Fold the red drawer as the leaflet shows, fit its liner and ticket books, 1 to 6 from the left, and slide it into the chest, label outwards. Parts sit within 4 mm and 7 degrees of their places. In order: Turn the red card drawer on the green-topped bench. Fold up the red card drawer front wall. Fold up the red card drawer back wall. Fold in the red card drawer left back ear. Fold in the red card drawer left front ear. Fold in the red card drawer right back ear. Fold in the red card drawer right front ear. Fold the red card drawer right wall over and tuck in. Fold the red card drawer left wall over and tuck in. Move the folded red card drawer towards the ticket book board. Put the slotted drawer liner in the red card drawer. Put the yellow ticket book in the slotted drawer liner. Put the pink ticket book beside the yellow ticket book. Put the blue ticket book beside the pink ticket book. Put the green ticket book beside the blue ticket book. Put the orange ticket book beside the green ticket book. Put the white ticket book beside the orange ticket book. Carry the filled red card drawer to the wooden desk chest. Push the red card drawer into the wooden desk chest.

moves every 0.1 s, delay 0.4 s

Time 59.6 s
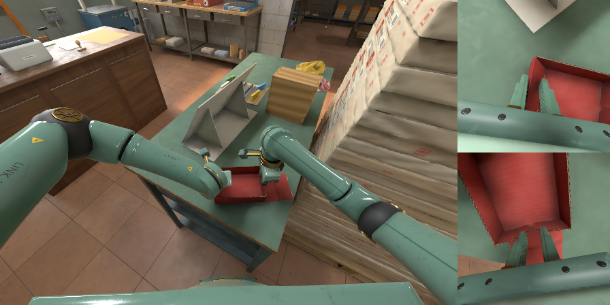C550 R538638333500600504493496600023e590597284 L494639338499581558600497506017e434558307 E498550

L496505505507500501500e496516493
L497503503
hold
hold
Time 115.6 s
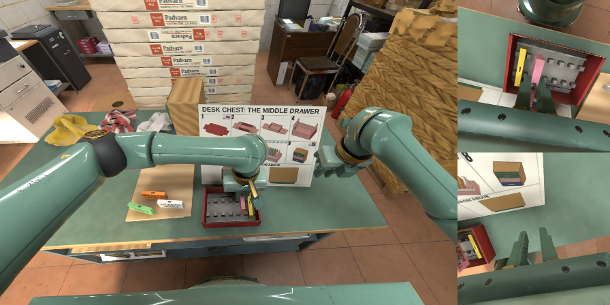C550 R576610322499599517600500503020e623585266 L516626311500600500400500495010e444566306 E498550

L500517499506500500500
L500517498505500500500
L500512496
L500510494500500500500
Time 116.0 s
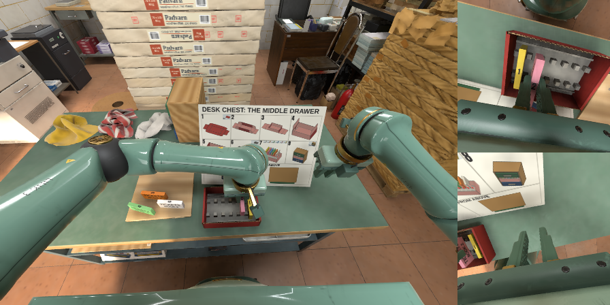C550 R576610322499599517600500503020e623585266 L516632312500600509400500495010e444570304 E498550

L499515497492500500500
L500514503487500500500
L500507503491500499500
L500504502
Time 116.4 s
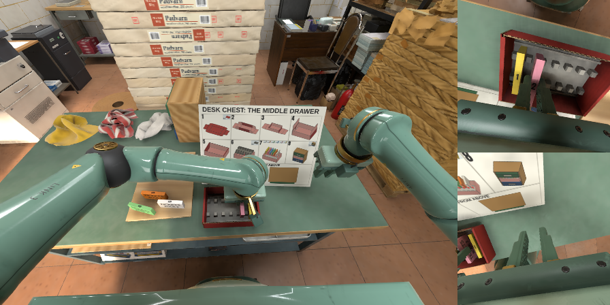C550 R576611322499599517600500503020e623585266 L516637311499599513400500495010e445572303 E498550

hold
hold
L500503503
L500502505
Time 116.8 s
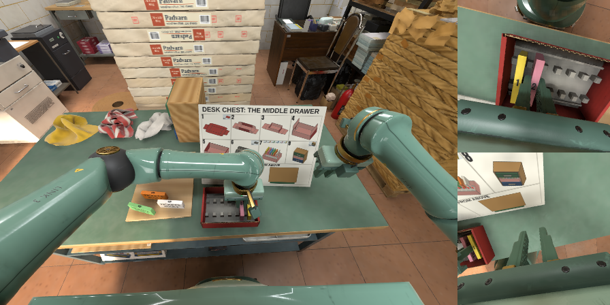C550 R576610322499599517600500503020e623585266 L516639311500600498400500495010e445574302 E498550

L500503505
L499504503
L499503500
hold
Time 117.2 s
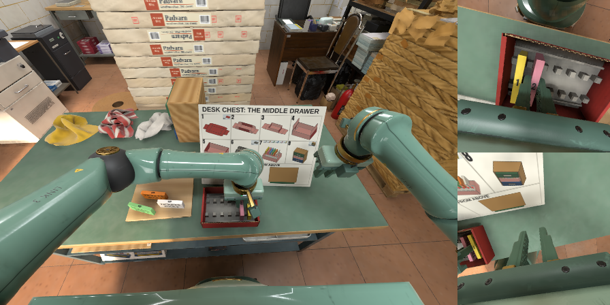C550 R576610322499599517600500503020e623585266 L516640312500600498400500495010e445574302 E498550

hold
L500500500500500500500
hold
hold
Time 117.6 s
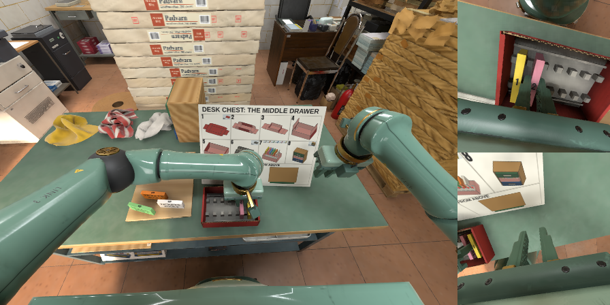C550 R576610322499599517600500503020e623585266 L516640313500600501400501495010e445574302 E498550

hold
L500500500500500500500
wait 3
L500499500500500500514
L500500500500500500506
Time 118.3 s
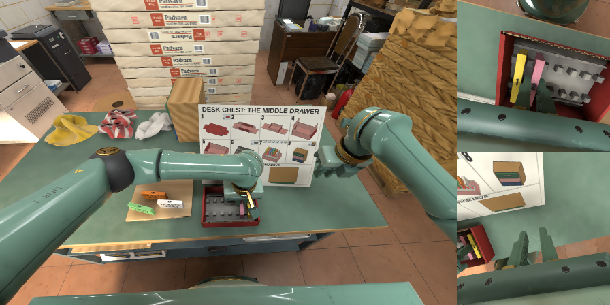C550 R576610322499599517600500503020e623585266 L516640313500600502400500495010e445574302 E498550

hold
hold
hold
L499492499498500500500
L499481499498500500507
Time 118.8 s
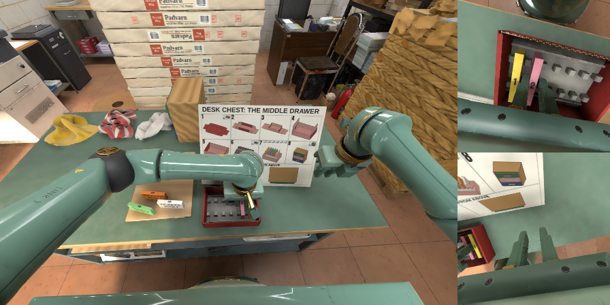C550 R576610322499599517600500503020e623585266 L516640313500600502400500495016e445574302 E498550

L489475503499496500500
L472475509499490501500
L458482516500485501500
L449492522500481500500
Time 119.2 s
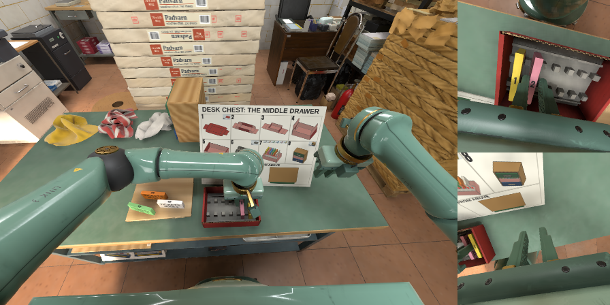C550 R576610322499599517600500503020e623585266 L516636312500600500400500495024e444572303 E498550

L445499526499479500500
L445500529499478500503
L446500531500478501500
L448500531500479501500
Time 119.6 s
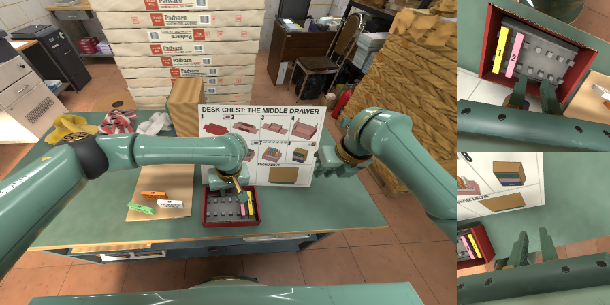C550 R576610322499599517600500503020e623585266 L500629319500600500403500474023e429566304 E498550

L449500532500479501500
L448500534500478500500
L449500534500479500500
L450500533501479501500
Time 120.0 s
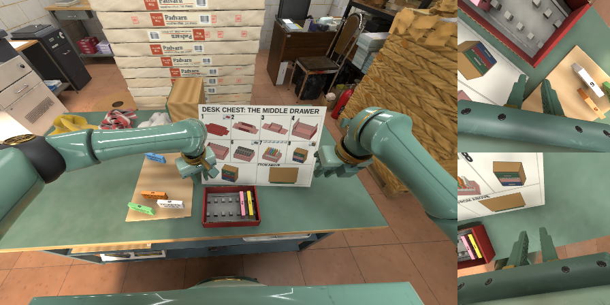C550 R576610322499599517600500503020e623585266 L476629332500600499417500444026e412563299 E498550

L449500533501479501500
L449500533501479501500
L450501532500479501500
L453502529500480500500
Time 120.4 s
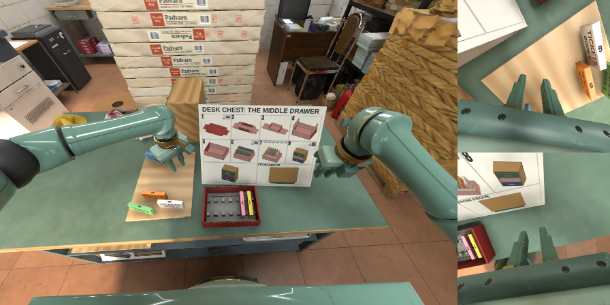C550 R576610322499599517600500503020e623585266 L453629347501600499440500420026e405561295 E498550

L468502520501487500500
L486501509501494501500
hold
hold
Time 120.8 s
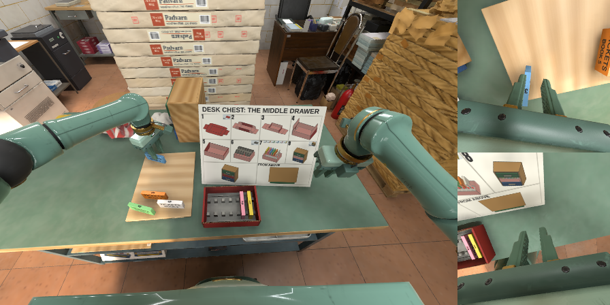C550 R576610322499599517600500503020e623585266 L431630361501600499468499405026e405560295 E498550

hold
hold
L500511499
L501522499500501500500
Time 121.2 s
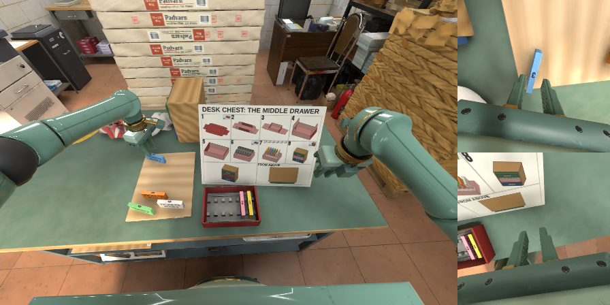C550 R576610322499599517600500503020e623585266 L428630363501600499473500404026e405560296 E498550

L501522499
L500514499
L500508499
hold
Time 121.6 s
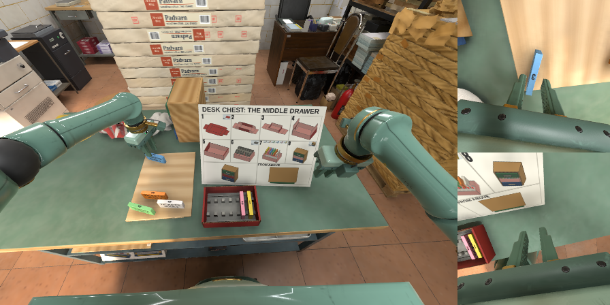C550 R576610322499599517600500503020e623585266 L428635363501600499472499404026e407563296 E498550

hold
L500499500501500500473
hold
L499499499500500500500
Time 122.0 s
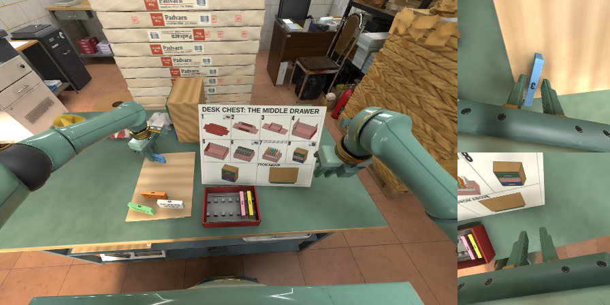C550 R576610322499599517600500503020e623585266 L428639363501600499472499404026e408565296 E498550

hold
hold
hold
L501478500
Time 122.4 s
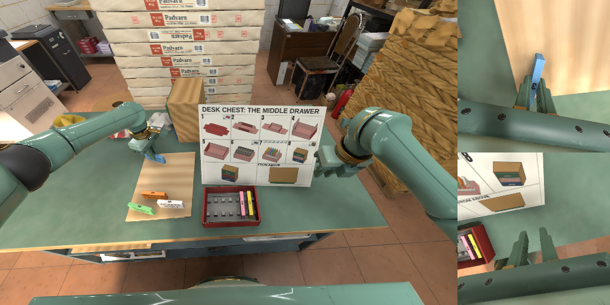C550 R576610322499599517600500503020e623585266 L428639363501600500472500404011e408565295 E498550

L503458498500498500500
L514460486500489500500
L526474474499480500500
L536486465499473500500e487487495
L543495462499469499500e493490498
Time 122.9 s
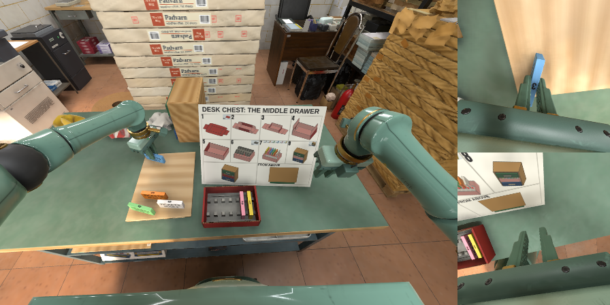C550 R576610322499599517600500503020e623585266 L428633363500600500473501404010e405561295 E498550

L546499461499466499500
L548499463499466499500
L550500465499467499500
L551500467499467500500
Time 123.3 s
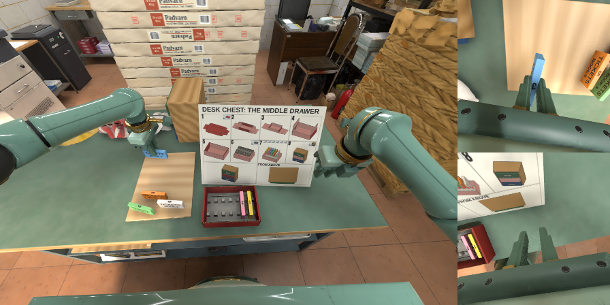C550 R576610322499599517600500503020e623585266 L440623351500600501505501400010e399555292 E498550

L553499470499466500500
L554499472499466499500
L554499473499467499500
L553499473500467500500
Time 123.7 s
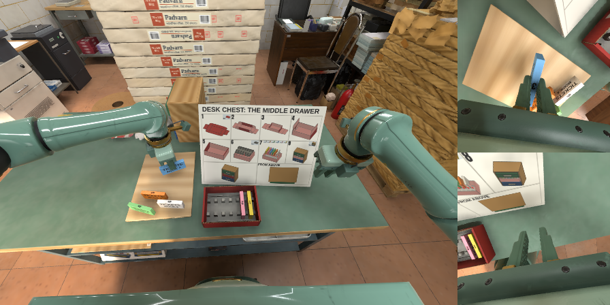C550 R576610322500599517600500503020e623585266 L461623336500600501553501415010e404553296 E498550

L553499474500467500500
L552500474500468499500
L546504475500471499500
L538507478500475499500
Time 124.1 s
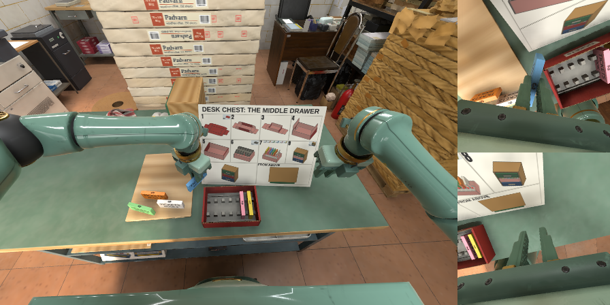C550 R576610322500599517600500503020e623585266 L485623324500600500588500452010e420551305 E498550

L522506487500485499500
L506502496
hold
L499499500
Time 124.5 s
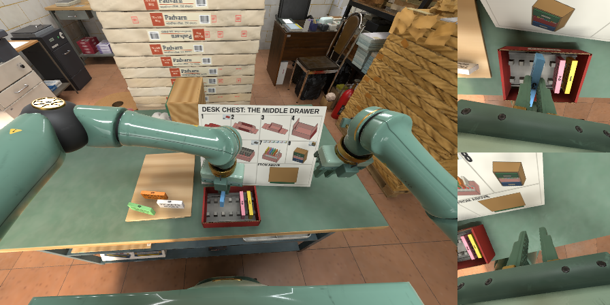C550 R576610322500599517600500503020e623585266 L506624313499600501600501496010e438550309 E498550

hold
L500500500
L501506500503500500500
L501513500506500500500
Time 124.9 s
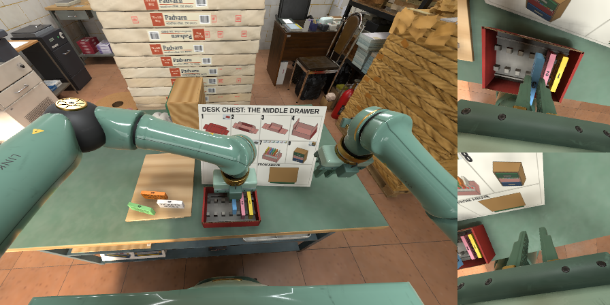C550 R576610322500599517600500503020e623585266 L510625311500600501600500505010e440551309 E498550

L502515499507500500500
L502515500506500500500
L501517499506500501500
L500517498505500500500
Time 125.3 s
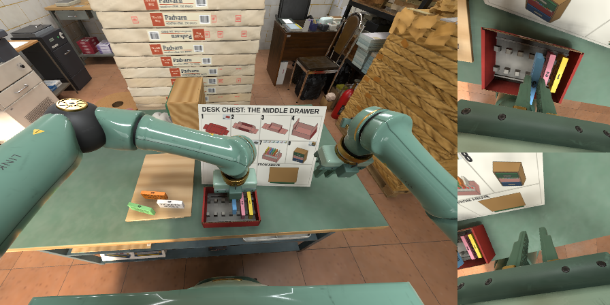C550 R576610322499599517600500503020e623585266 L510628311500600504600500505010e441552309 E498550

L500513496503500500500
L499507496500500500500
L499507499492500500500
L499509503486500499500
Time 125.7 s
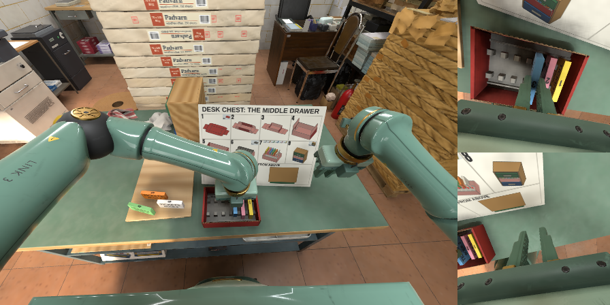C550 R576610322499599517600500503020e623585266 L511635311499599513600500505010e443557308 E498550

L500507503491500499500
hold
hold
hold
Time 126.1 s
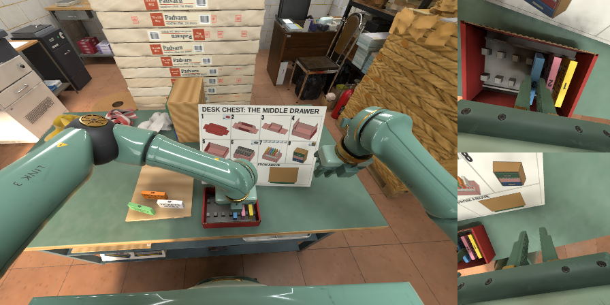C550 R576610322499599517600500503020e623585266 L510639311500600505600500504010e442560307 E498550

L500500500
hold
hold
L500500500
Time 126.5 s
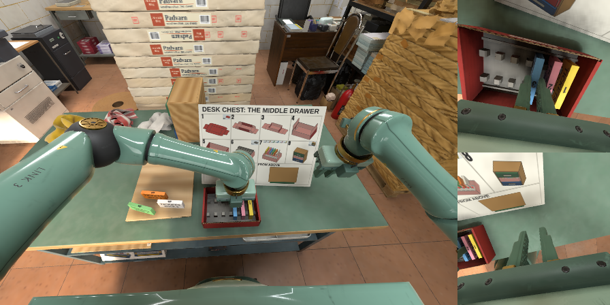C550 R576610322499599517600500503020e623585266 L511639311500600501600500505010e442560308 E498550

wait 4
L500500500500500500515
L500500500500500500506
hold
L500491499
L499478500500500500503
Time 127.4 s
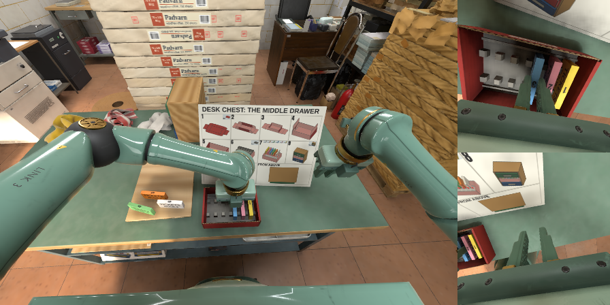C550 R576610322499599517600500503020e623585266 L511639311500600501600500505010e442560307 E498550

L485475500500510500500
L464480499499524500503
L448488498499534500500
L440496497500540500503
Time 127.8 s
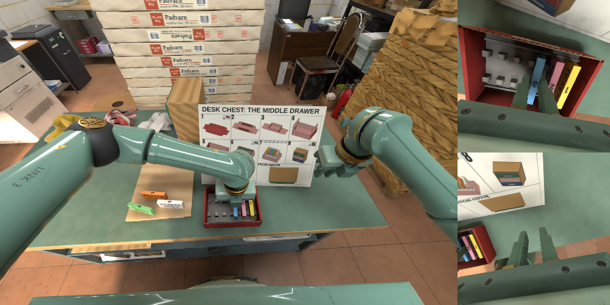C550 R576610322499599517600500503020e623585266 L510636311500600501600500505017e442557308 E498550

L436500497500543501500
L435500497500544501500
L435500497500544501500
L436501496500543501500
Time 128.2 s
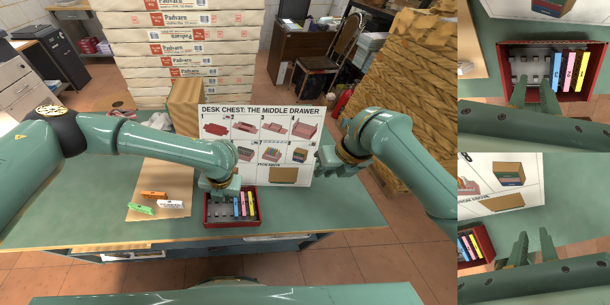C550 R576610322499599517600500503020e623585266 L494629311501600501594499467025e421553305 E498550

L436501496500543501500
L435500497500544501500
L438501497500541501500
L443504497500538500500
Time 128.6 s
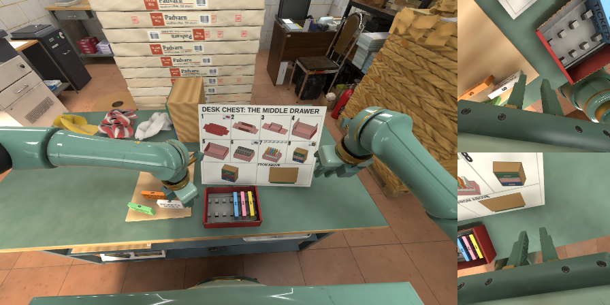C550 R576610322499599517600500503020e623585266 L466629309501600501554500416025e396552291 E498550

L461504498500526501500
L483501498500511501500
hold
hold
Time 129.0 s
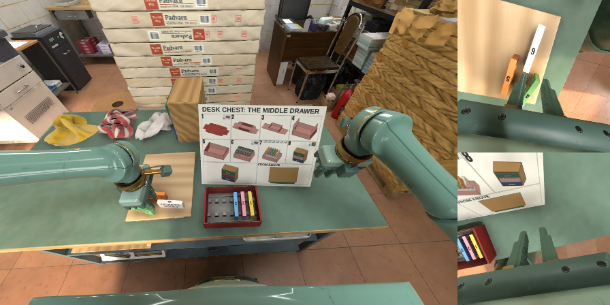C550 R576610322499599517600500503020e623585266 L439629308501600500493500400025e378550270 E498550

L501502500
L501512500
L501521501499500501500
L500521501
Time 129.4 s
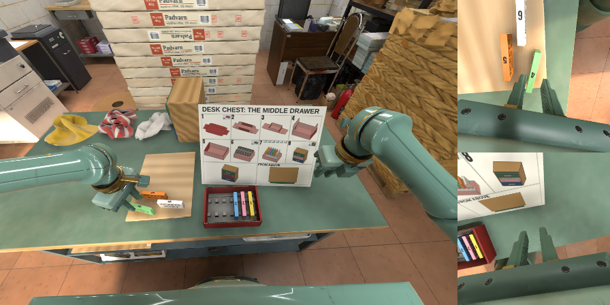C550 R576610322499599517600500503020e623585266 L432630308501600500477500403025e377550267 E498550

L500515500
L500507499
L500502499
hold
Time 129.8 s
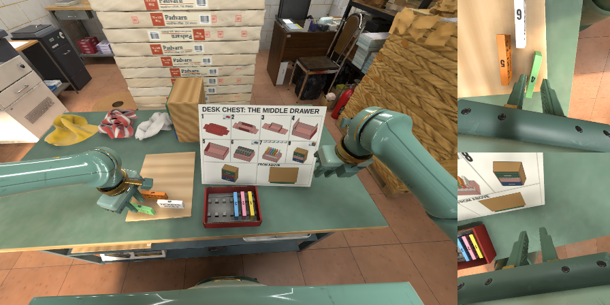C550 R576610322499599517600500503020e623585266 L432636308500600499477499403025e379553270 E498550

L500500500501500500474
L500499500
hold
hold
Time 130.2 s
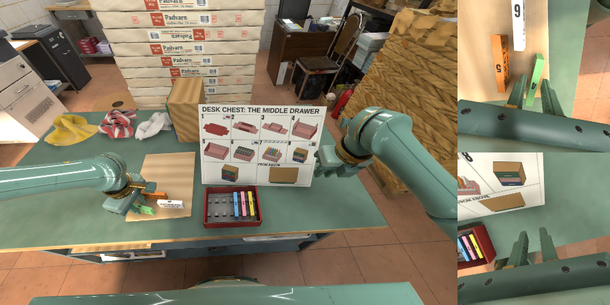C550 R576610322499599517600500503020e623585266 L432639308500600499477499403025e379554270 E498550

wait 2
L500478500
L504458500500497500500
L520460500499485500500
L538474501499472500500
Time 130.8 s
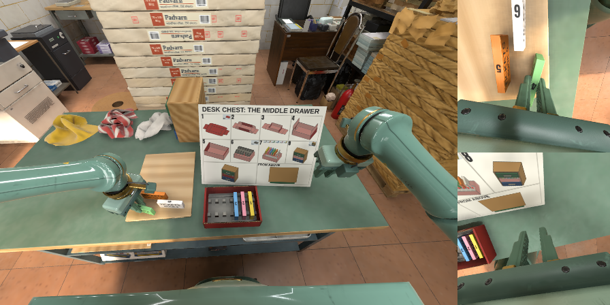C550 R576610322499599517600500503020e623585266 L432639308500600500477500403010e379554269 E498550

L551487503499464500500
L558495503499459500500
L559499502500456500500
L560500501500456500500
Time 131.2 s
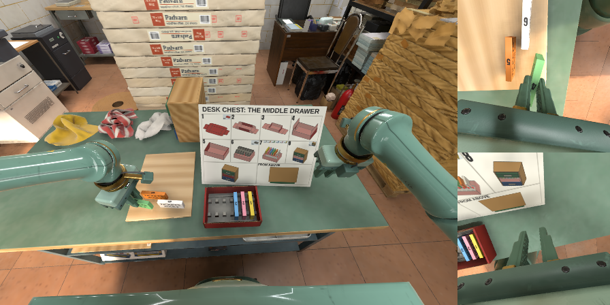C550 R576610322500599517600500503020e623585266 L438625308500600500492500400010e381549274 E498550

L561499502500455499500
L560499502500455499500
L560499502500456499500
L559500502501457500500
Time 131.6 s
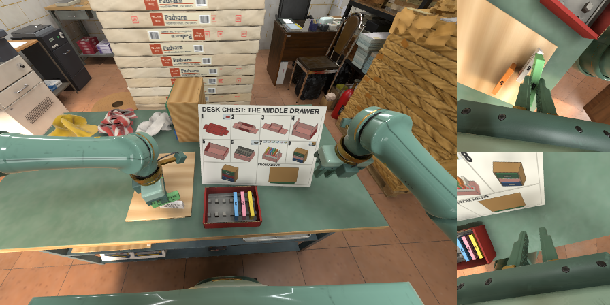C550 R576610322500599517600500503020e623585266 L463623309499600499552500415010e399549294 E498550

L552504502501461500500
L544508501500467499500
L525506501500481498500
hold
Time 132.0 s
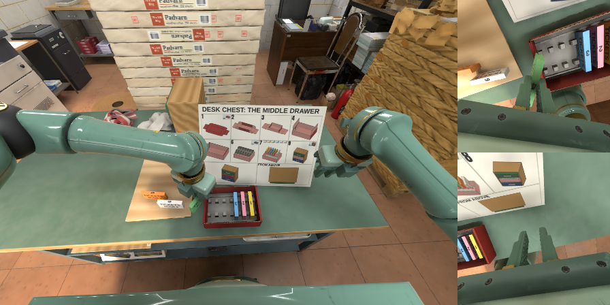C550 R576610322500599517600500503020e623585266 L489623311500600499594500466010e424548306 E498550

L500499500501499499500
hold
L500500500
hold
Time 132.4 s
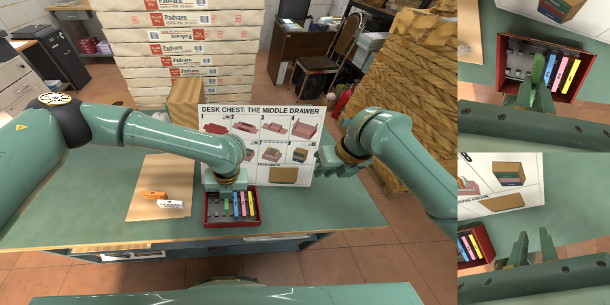C550 R576610322499599517600500503020e623585266 L504626311500600499600500504010e435548309 E498550

hold
hold
L499500500
hold
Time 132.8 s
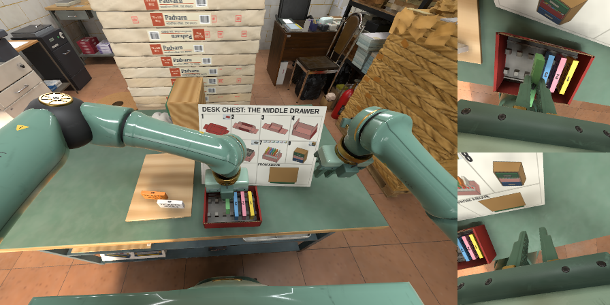C550 R576610322499599517600500503020e623585266 L504626311501600500600499504010e435548309 E498550

hold
hold
L501506498502500501500
L501513498505500501500
L502515498507500500500
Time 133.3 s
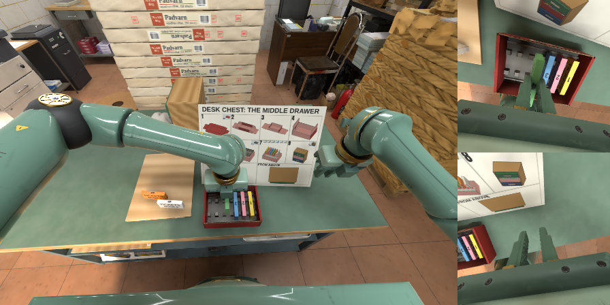C550 R576610322499599517600500503020e623585266 L504626311501600500600499504010e435549309 E498550

L502515498507500500500
L501516497506500500500
L500517497505500500500
L500512496503500500500
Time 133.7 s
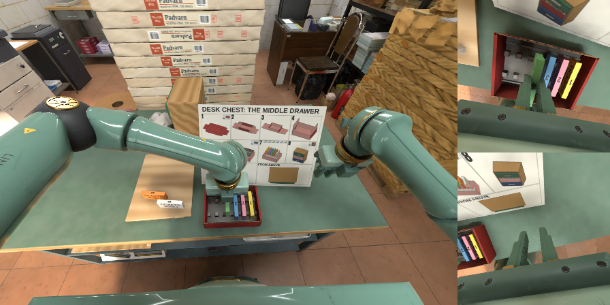C550 R576610322499599517600500503020e623585266 L505630311500600506600500504010e437551309 E498550

L500507496500500500500
L499507499493500500500
L499510502487500500500
L499509503490500500500
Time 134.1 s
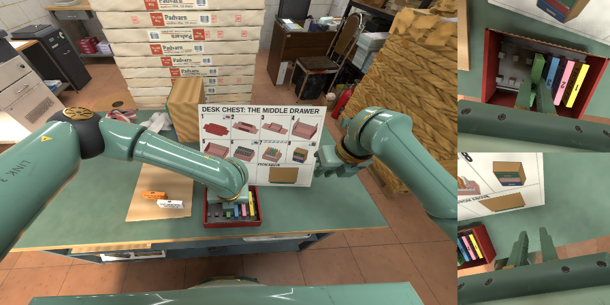C550 R576610322499599517600500503020e623585266 L505637310499599513600500505010e439555308 E498550

hold
hold
hold
L499504503
